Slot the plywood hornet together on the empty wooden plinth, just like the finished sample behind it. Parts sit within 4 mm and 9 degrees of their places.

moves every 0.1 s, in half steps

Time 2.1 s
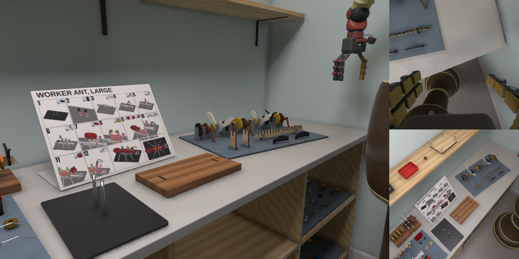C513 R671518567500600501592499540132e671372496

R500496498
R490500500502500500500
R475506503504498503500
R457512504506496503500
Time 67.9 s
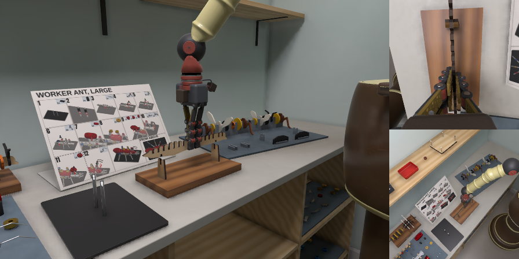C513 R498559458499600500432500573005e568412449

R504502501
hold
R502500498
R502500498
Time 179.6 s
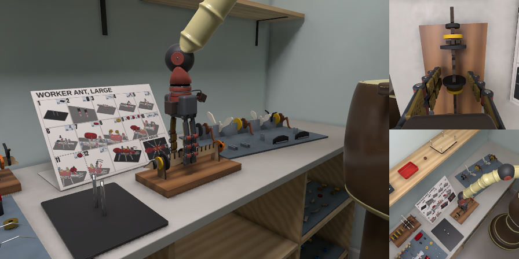C513 R490566451500600499431500572062e561419445

hold
hold
hold
hold
R502484500
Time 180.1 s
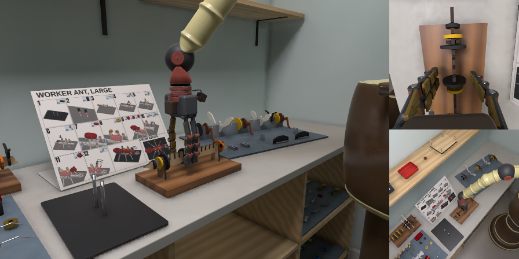C513 R490566451500600499431500572069e562419445

R502468502
R504452501
R506444499
R506434503
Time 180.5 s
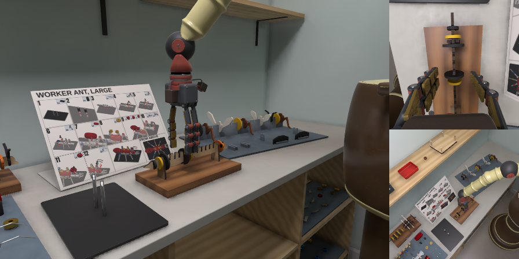C513 R490557451499600499431500572069e564414445

R508432510
R520440526
R533454543500502500500
R547474564500504500500
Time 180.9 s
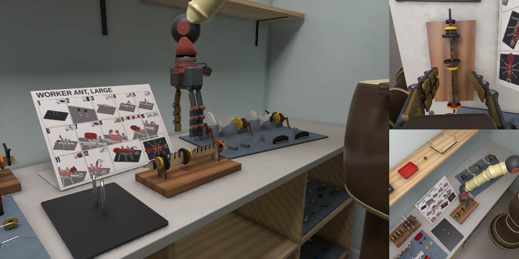C513 R495546458499600499432500573069e570405447

R555486575
R564494583500504500500
R568492584502504500500
R570490582502504498500
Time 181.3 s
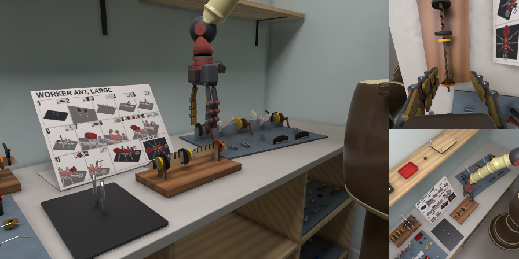C513 R507545475498600499433499575070e577399456

R572490581502504498500
R570492584
R567492586500504500500
R565492585500504498500
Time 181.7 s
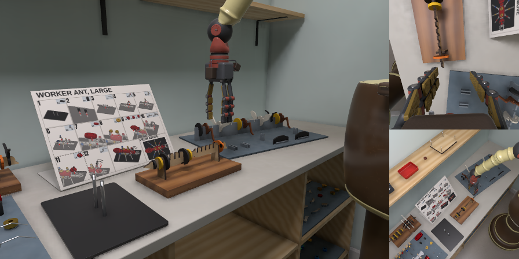C513 R520544491498600499435499576070e585395465

R566492584502504498500
R564492583502504498500
R566492584
R563494585502504500500
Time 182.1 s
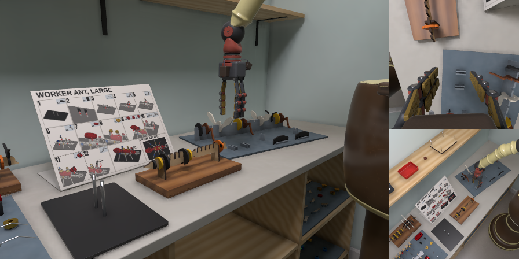C513 R534543510498600499437500578069e592393474

R561494587502504500500
R561494587502504498500
R563494587500504498500
R561494587
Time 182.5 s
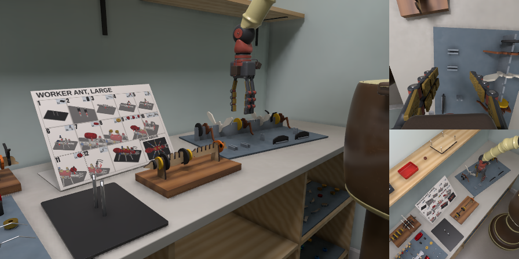C513 R547543529498600499440500580070e598393483

R555494586502504500500
R543494587
R532492591502506498500
R517492597502506498500
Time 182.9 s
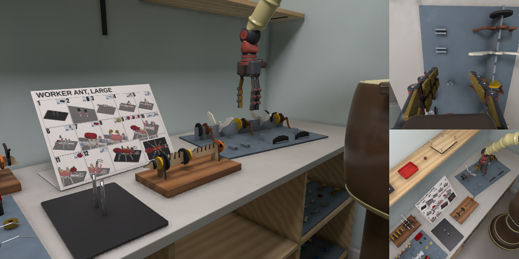C513 R555542548498600499442500582070e603395493

R504496600502506500500
R489502600502504500500
R482504598502504500500
R477510589502504500500
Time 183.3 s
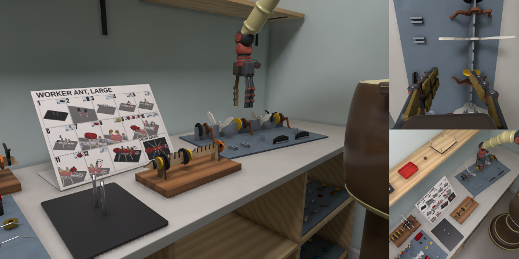C513 R552543569498600499445500583069e602404504

R477516579502504500500
R483520556502504500500
R492520533
R497520514
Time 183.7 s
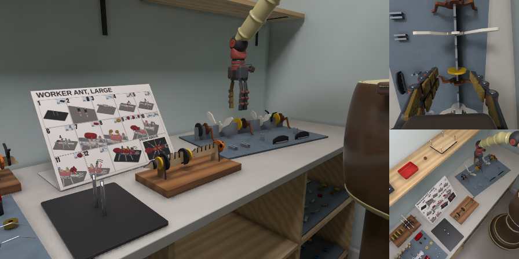C513 R549548579499600499447500585069e599413512

R500518508
R503522507
R503524507
R505524507
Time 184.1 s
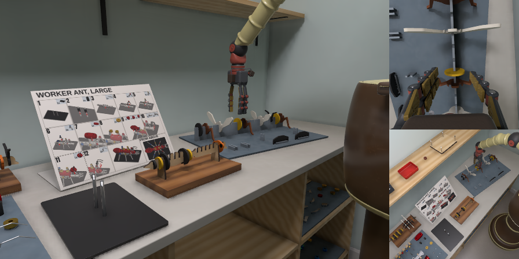C513 R549553581499600500447500585070e598418514

R506520503
R506512503
R504508503
R506506501
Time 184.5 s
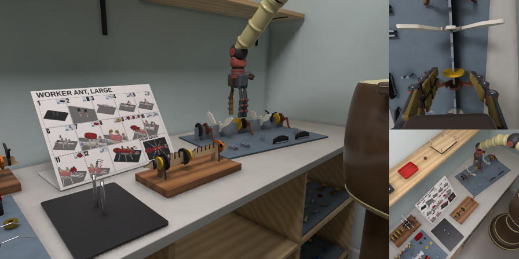C513 R549557582498600500447499585069e598420515

R504504499
R504500499
hold
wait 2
R502498498
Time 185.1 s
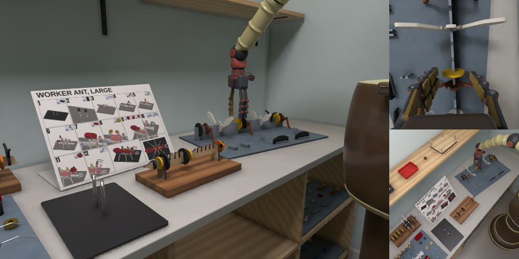C513 R549557582498600500447499585070e598421515

R502502498
R503506496
R503508496
R503508496
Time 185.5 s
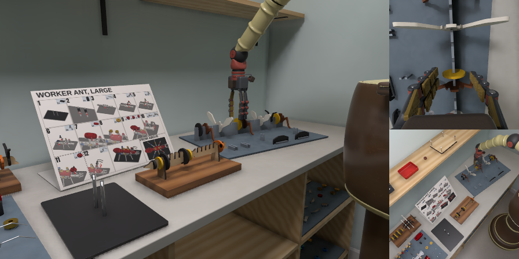C513 R549559582498600500447499585069e597422516

R502508498
R502506498
R502506498
R502506498
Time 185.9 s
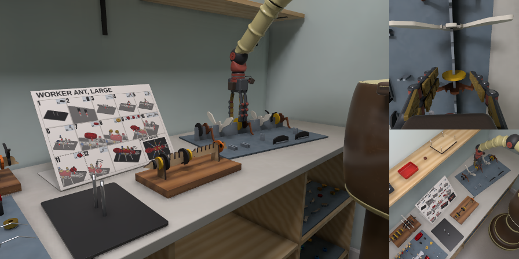C513 R549561582498600500447499585070e597424516

R503508496
R503508496
R505508497
R504508499
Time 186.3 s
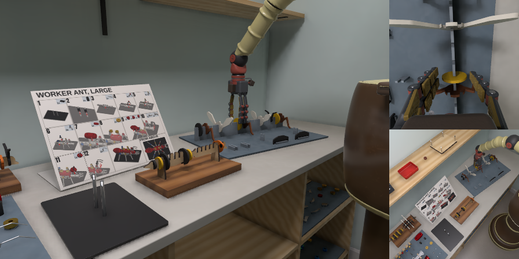C513 R549564581498600500447499585069e597425516

R502508498
R502508498
R501508496
R501510496
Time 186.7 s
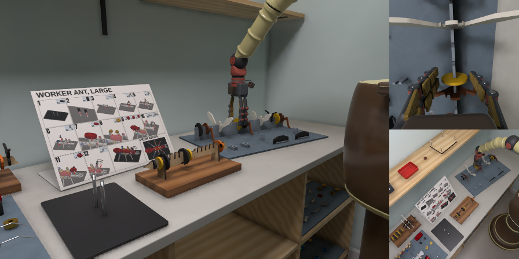C513 R549566581498600500447499585069e596427517

R500508498
R502506500
R502504500
hold
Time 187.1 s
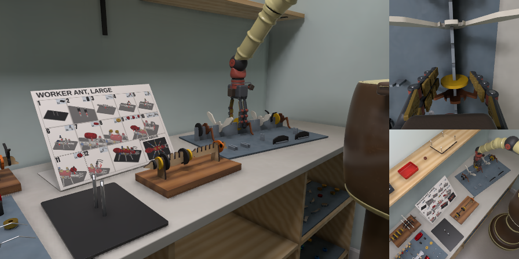C513 R549569581499600500447499585069e596429517

R503498496
hold
hold
hold
R504496499500500500485
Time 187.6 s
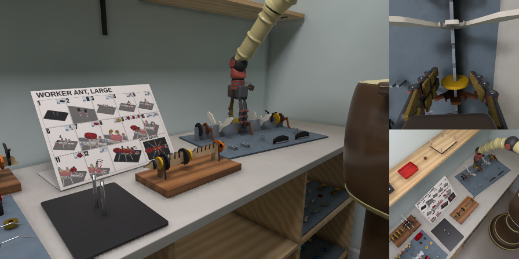C513 R549569581498600500447499585069e596429517

hold
hold
hold
hold
hold
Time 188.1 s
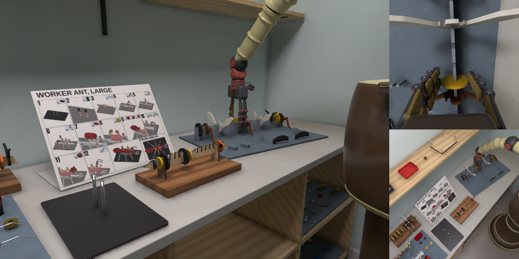C513 R549569581499600500447499585062e596428517

R503498496
hold
R503498496500500500495
hold
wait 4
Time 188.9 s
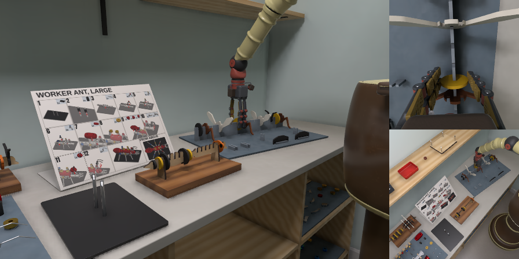C513 R549569581499600500447499584058e596429517

R503488496
R502478498
R505464497
R505454497
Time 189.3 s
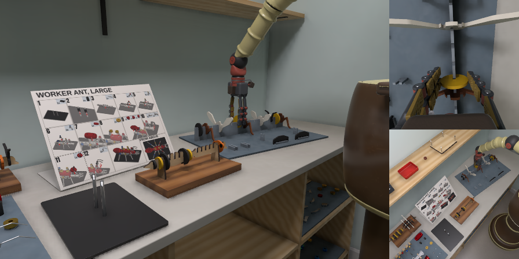C513 R549564581498600500447499584058e596426517

R503448496
R501448496
R500444498
R502444498
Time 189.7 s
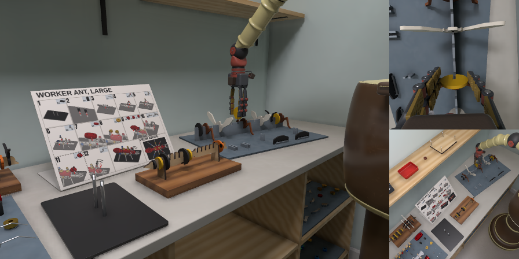C513 R549554581498600500447499585058e598419514

R505444495
R507448485
R512452459
R522462427
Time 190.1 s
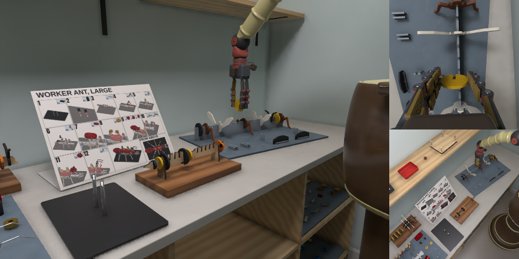C513 R551544575498600500447499584058e600410510

R530472406
R534482396
R526490395
R511494396
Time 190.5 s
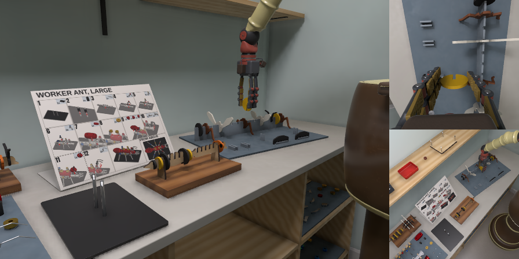C513 R556541554498600501447498585058e604398498

R495496397498498500500
R481498397498496500500
R464500400498496500500
R449502403498496500500
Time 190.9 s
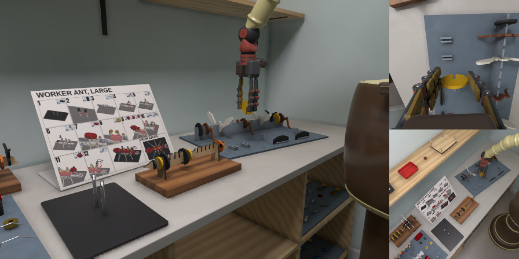C513 R550542533499600501445498583058e602393487

R442500410498496500500
R441498412498494500500
R442496416498494502500
R442498416
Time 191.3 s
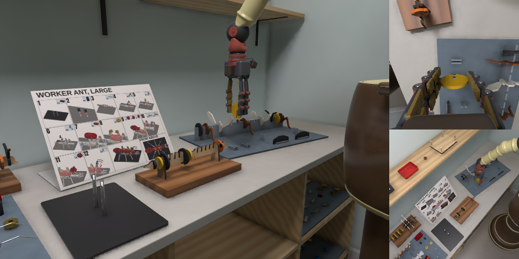C513 R537542515499600501442499581058e595392478

R442496418500496502500
R440494418500494502500
R441498416
R441504414498496502500
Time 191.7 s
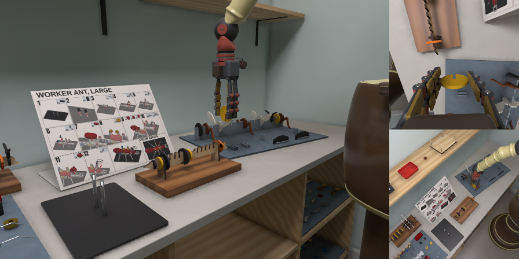C513 R525542498499600501440499580058e589393469

R439502415498494502500
R436498417500494502500
R439500415500496500500
R441502414500496500500
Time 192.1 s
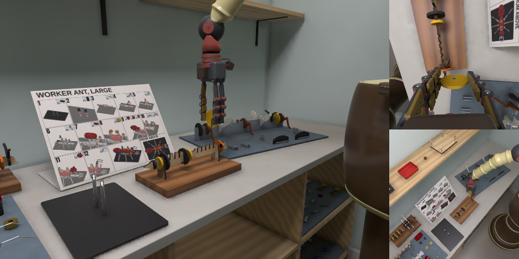C513 R511543480500600501437499577058e581396460

R441500412498494502500
R439496411
R437496413498496502500
R439498415500494502500
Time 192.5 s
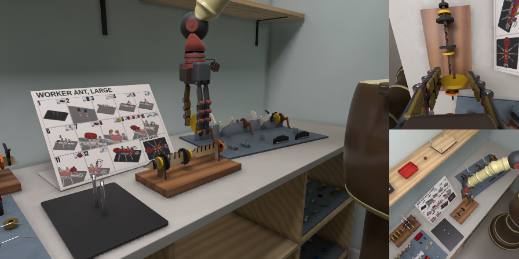C513 R498544462499600500434499575058e574400451

R443500422
R454504432500496502500
R470508452
R483510470
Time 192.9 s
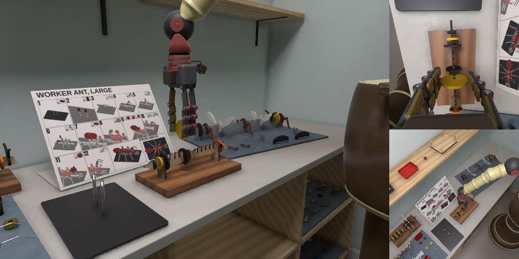C513 R489546450499600501432499573058e568405444

R491516484
R494520489
R496520491
R495516493
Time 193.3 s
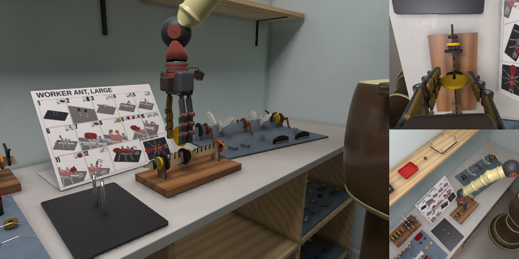C513 R487550448499600500432499574058e566409443

R497512493
R499510494
R501506496
R502502498
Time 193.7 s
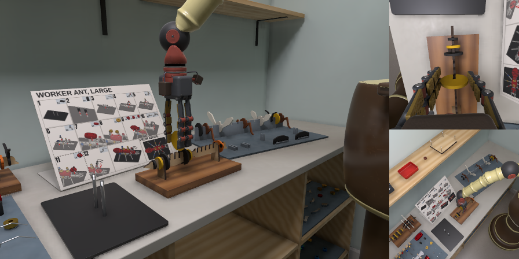C513 R486553447499600500432499574058e564411442

hold
R502498498
hold
hold
hold
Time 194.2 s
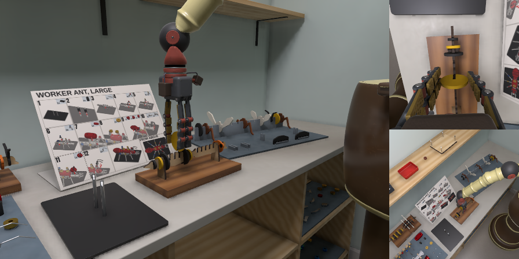C513 R486553447498600500432499574058e564412442

R504496501
R504498503
hold
R504500501
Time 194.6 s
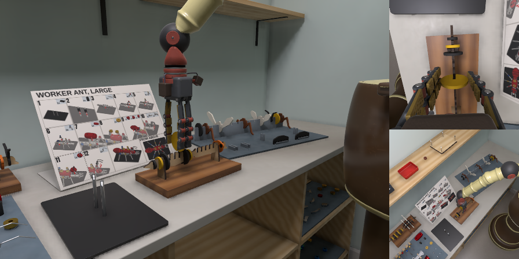C513 R486553448498600500432499574058e564412443

R504500499
R506504499
R504506499
R502506500
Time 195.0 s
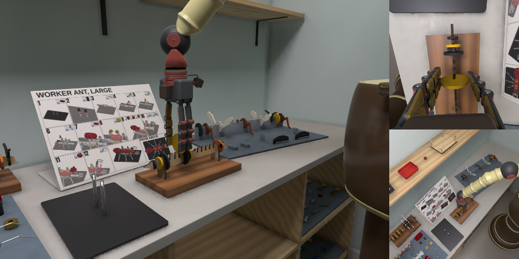C513 R487555448499600500432499574058e564413443

R500504500
R502504498
R502504498
R502504498
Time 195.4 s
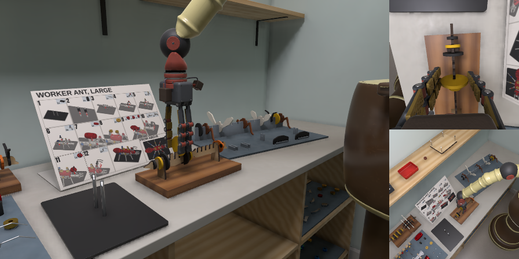C513 R486557448499600500432499574058e563414443

R502504498
R504504501
R502504500
R502504500
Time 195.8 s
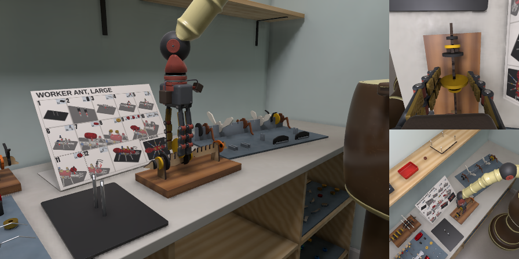C513 R486559448499600500432499574058e562415443

R502506498
R502506498
R502506498
R500504498
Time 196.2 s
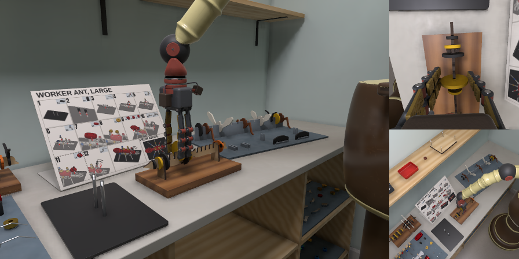C513 R486561448499600500432499574058e562416443

R502504498
R502504498
R504506499
R504506499
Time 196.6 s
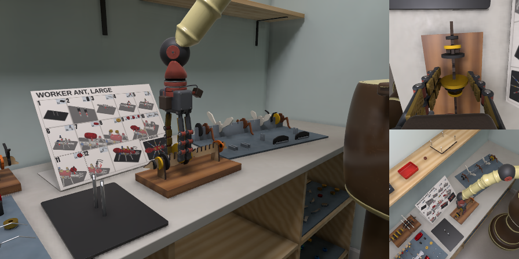C513 R486563448499600500432499574058e561418443

R504506499
R502506498
R502506498
R504506499
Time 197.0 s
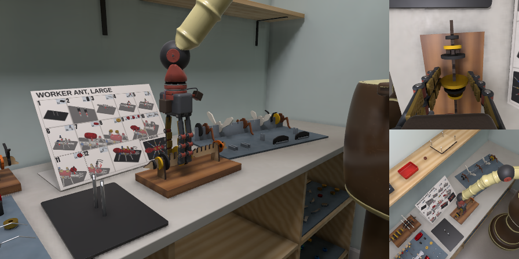C513 R486565448499600500432499574058e560419443

R504504499
R504502501
R504500501
hold
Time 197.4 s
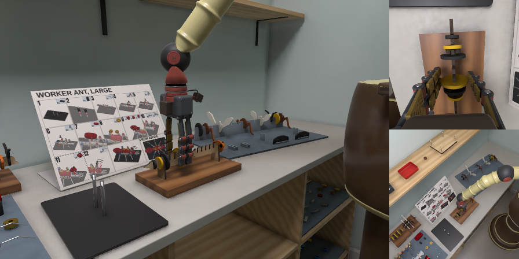C513 R487566448498600500432499574058e560420443

hold
R502496498500500500514
R502496498500498500511
hold
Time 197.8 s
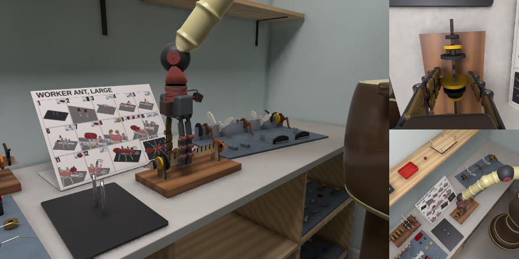C513 R487566448499600500432499573058e560420443

R502496498500500500500
hold
hold
hold
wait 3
